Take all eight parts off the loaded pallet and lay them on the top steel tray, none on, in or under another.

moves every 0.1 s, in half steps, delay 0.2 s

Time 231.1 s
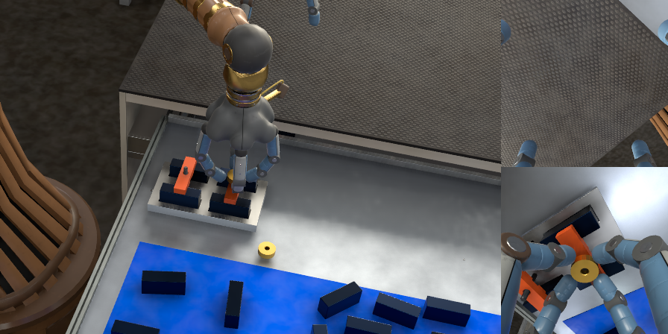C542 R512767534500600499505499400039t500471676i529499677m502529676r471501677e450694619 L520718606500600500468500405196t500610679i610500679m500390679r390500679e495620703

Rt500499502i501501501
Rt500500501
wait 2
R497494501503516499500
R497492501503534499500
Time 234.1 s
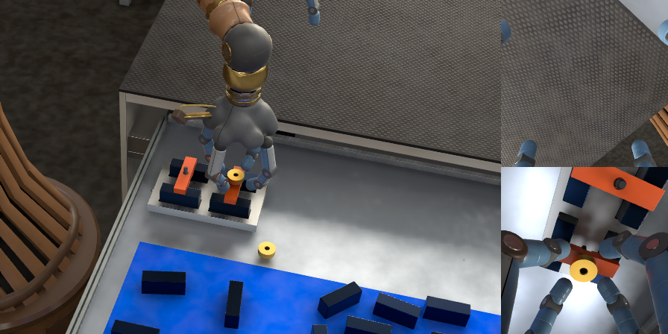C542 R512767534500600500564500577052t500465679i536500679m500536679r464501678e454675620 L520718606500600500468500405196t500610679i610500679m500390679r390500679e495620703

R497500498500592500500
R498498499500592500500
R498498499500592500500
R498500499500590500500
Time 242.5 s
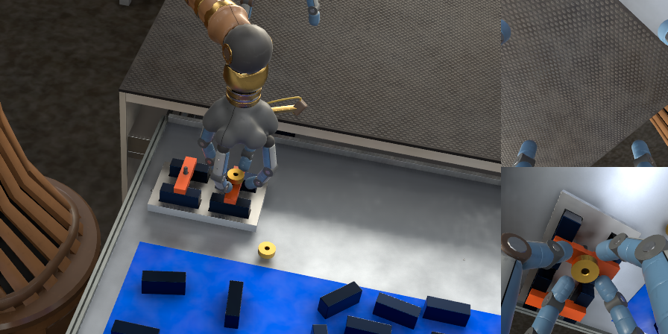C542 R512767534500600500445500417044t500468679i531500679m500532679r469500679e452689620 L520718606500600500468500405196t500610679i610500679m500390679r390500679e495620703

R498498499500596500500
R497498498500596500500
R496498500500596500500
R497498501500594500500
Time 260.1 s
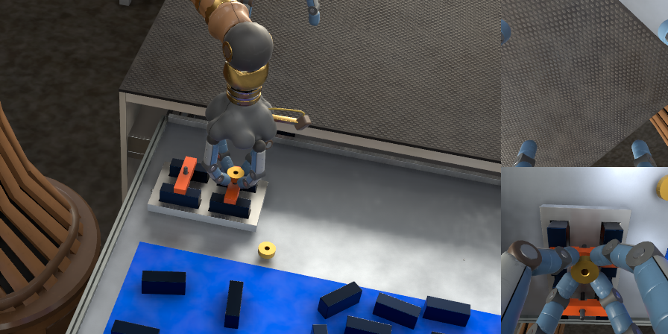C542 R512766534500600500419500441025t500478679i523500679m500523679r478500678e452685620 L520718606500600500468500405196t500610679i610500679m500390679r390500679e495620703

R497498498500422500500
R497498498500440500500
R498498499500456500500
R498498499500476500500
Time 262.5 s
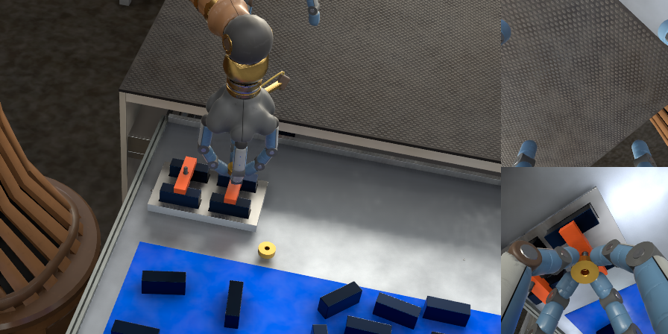C542 R512763534500600500504500400025t500478679i522500679m500523679r478500678e451688620 L520718606500600500468500405196t500610679i610500679m500390679r390500679e495620703

R499486476502520501500
R500492462502524501500
R501498452500526500500
R501500442498526499500
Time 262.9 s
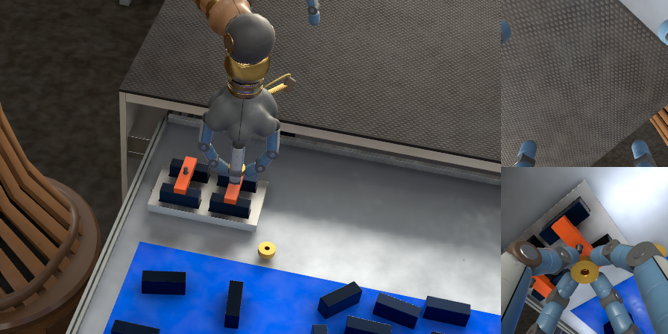C542 R512760531500600500491500400025t500478679i522500679m500523679r477500678e453686618 L520718606500600500468500405196t500610679i610500679m500390679r390500679e495620703

R502500440501526498500
R503500438501526498500
R503502438498526499500
R502508443498526499500
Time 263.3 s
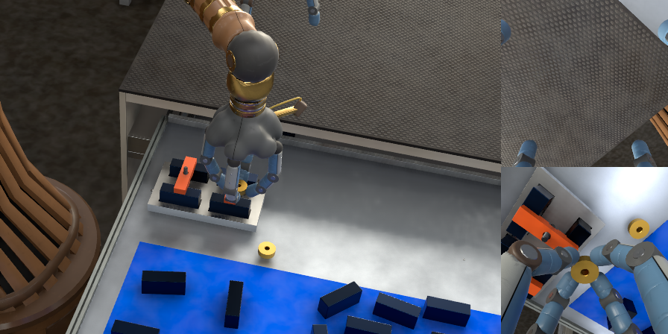C542 R513760519500600501471501404025t500478679i522500679m500523679r477500678e457685608 L520718606500600500468500405196t500610679i610500679m500390679r390500679e495620703

R500518446500528500500
R500532458500528500500
R499546471499526497500
R498552487499526497500
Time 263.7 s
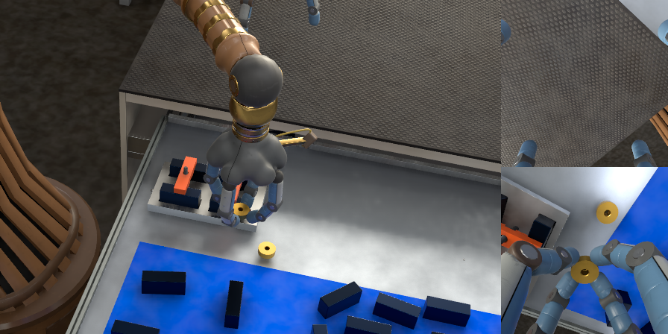C542 R514764506499600501452500412025t500478679i522500679m500523679r478500678e460685596 L520718606500600500468500405196t500610679i610500679m500390679r390500679e495620703

R497552498498526499500
R497546501498524499500
R497536501498524499500
R496526500498520499500
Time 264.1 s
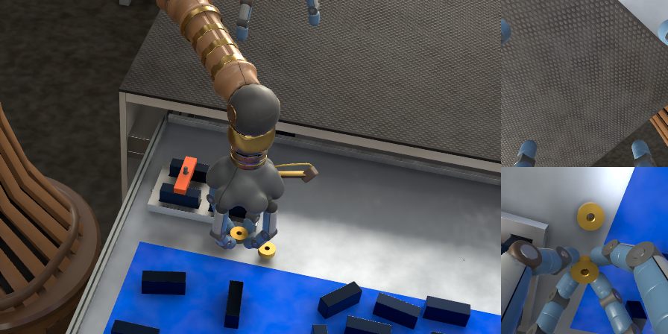C542 R515776504499600500436500423025t500478679i522500679m500523679r477500678e460689592 L520718606500600500468500405196t500610679i610500679m500390679r390500679e495620703

R497516501501512498500
R497506501501506498500
hold
R497498501
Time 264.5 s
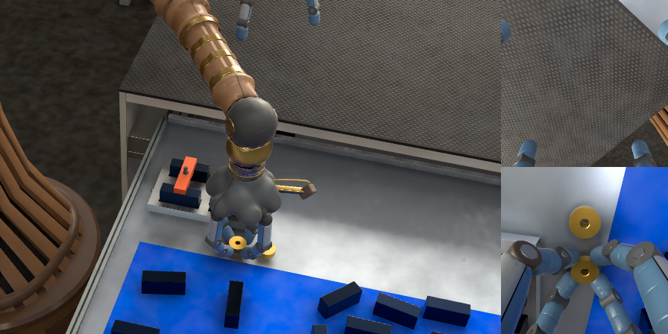C542 R515781504500600500426500432025t500478679i522500679m500523679r477500678e459692591 L520718606500600500468500405196t500610679i610500679m500390679r390500679e495620703

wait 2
R498498499
hold
R498500499
hold
R497502501
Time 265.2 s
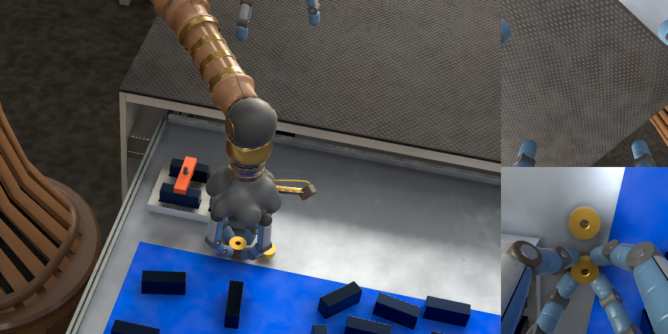C542 R515781504500600500426500433025t500478679i522500679m500523679r477500678e459692591 L520718606500600500468500405196t500610679i610500679m500390679r390500679e495620703

R497502501
R497502501
R497502498t501513493m501482491r515500492
R497504498
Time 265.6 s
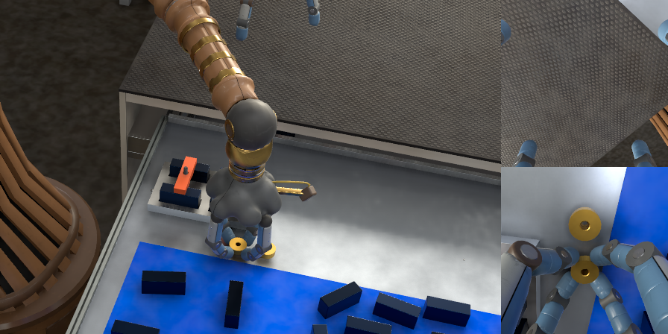C542 R515782504500600500426500433025t500478679i522500679m500523679r477500678e459692591 L520718606500600500468500405196t500610679i610500679m500390679r390500679e495620703

R496504500
R497502501
R497498501
hold
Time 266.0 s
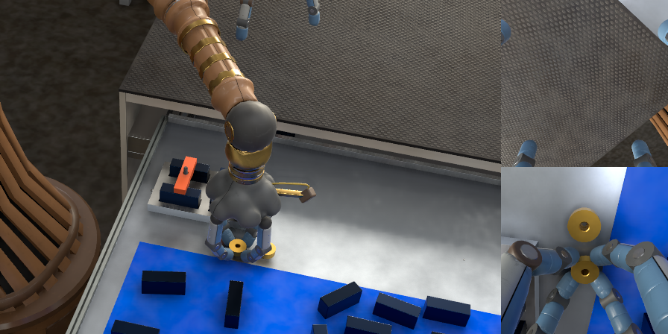C542 R515783504500600500426500433025t500478679i522500679m500523679r478500678e459693591 L520718606500600500468500405196t500610679i610500679m500390679r390500679e495620703

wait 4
Rt501508496i489500495m500489495r509499496
Rt500501499i498500499m500498499r502500499
Rt500499500i501500500m500501500r499500500
Rt500499500i501500500m500502500r499500500
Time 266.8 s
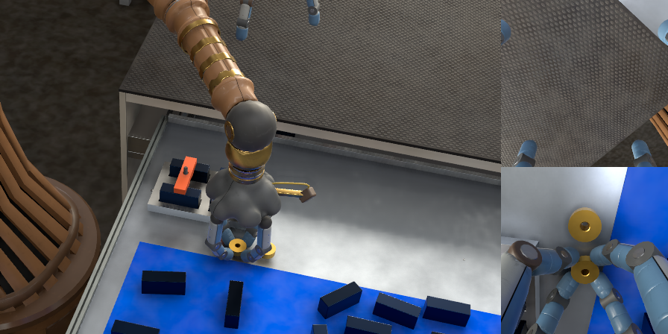C542 R515783504500600500426500433026t500478679i523500679m500523679r477500678e459693591 L520718606500600500468500405196t500610679i610500679m500390679r390500679e495620703

Rt500499500i502500500m500502500r498500500
Rt500498500i502500500m500503500r498500500
Rt500492500i508500500m500508500r493500500
Rt500491499i507500499m500509500
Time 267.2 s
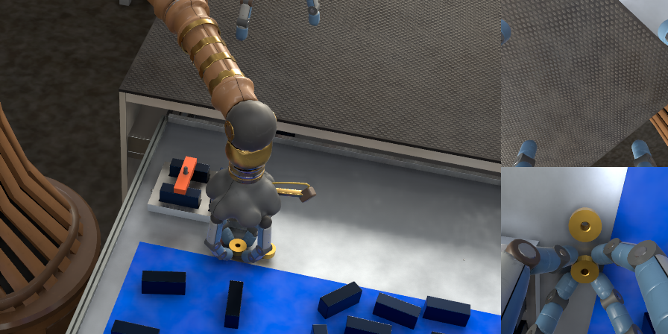C542 R515783504500600500426500433030t500476679i525500679m500525679r475500679e459693591 L520718606500600500468500405196t500610679i610500679m500390679r390500679e495620703

Rt500494499m500509500
Rt500499500i502500500m501508501
Rm501507501
hold
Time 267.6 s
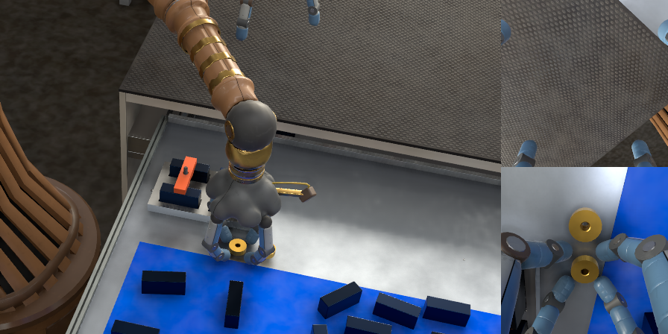C542 R515783504500600500426500433045t500467678i532500678m500532678r469500679e459693591 L520718606500600500468500405196t500610679i610500679m500390679r390500679e495620703

Rm500503502
hold
Rm500501502
R496498500t500497500i503500500m500504502r497500500
R497494498
R498484499500502500500m500505501
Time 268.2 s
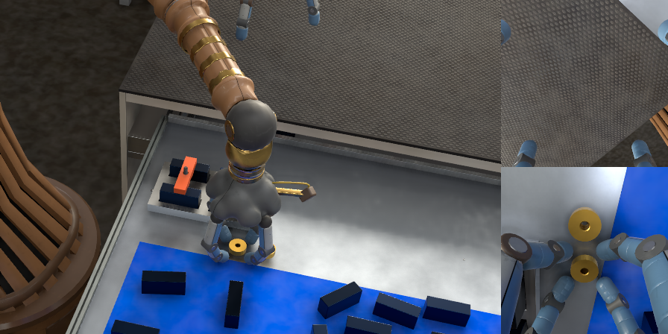C542 R515782504500600500426500433046t500468679i532500679m500534679r468500679e459693591 L520718606500600500468500405196t500610679i610500679m500390679r390500679e495620703

R497472501i501500500m500501500
R497458501500504500500m500498499
R497446501500504500500m500497499
R498440503500504500500m500497499
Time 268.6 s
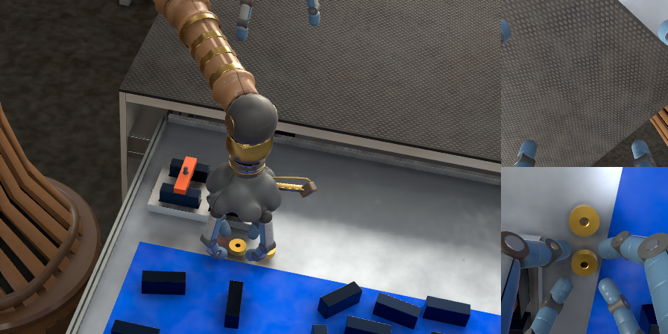C542 R515778504500600500425500434053t500465679i535500679m500538680r466500679e460691592 L520718606500600500468500405196t500610679i610500679m500390679r390500679e495620703

R498440511500504500500
R495446520500504500500
R493462538500504500500
R492478551502504501500
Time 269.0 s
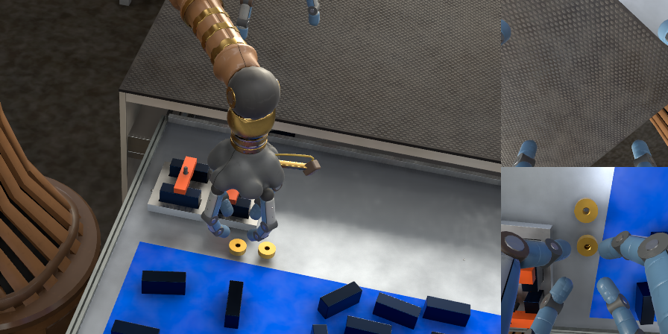C542 R515766506500600500423500436050t500465679i535500679m500535679r465500679e461685595 L520718606500600500468500405196t500610679i610500679m500390679r390500679e495620703

R492490559502506501500
R493496561
R492498563499504502500
R492498563499504502500
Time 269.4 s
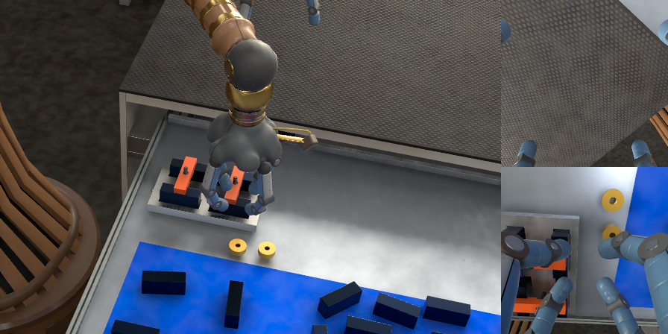C542 R513762517501600500421501439050t500465679i535500679m500535679r465500679e459681605 L520718606500600500468500405196t500610679i610500679m500390679r390500679e495620703

R493502561502504501500
R495508551502504501500
R495520532500504500500
R497524517500504500500
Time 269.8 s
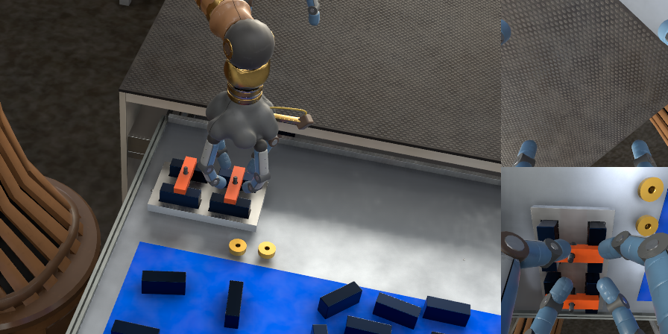C542 R512762531500600500419500441050t500465679i535500679m500535679r465500679e455681617 L520718606500600500468500405196t500610679i610500679m500390679r390500679e495620703

R498520508
R497512501
hold
hold
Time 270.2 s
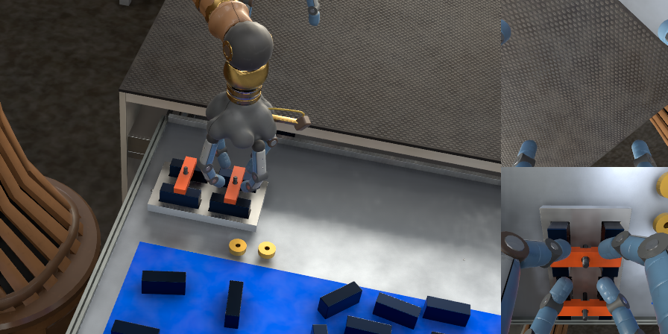C542 R512766535500600500418500443050t500465679i535500679m500535679r465500679e453683620 L520718606500600500468500405196t500610679i610500679m500390679r390500679e495620703

hold
R496500500
R498504499
R498508499
R498510499
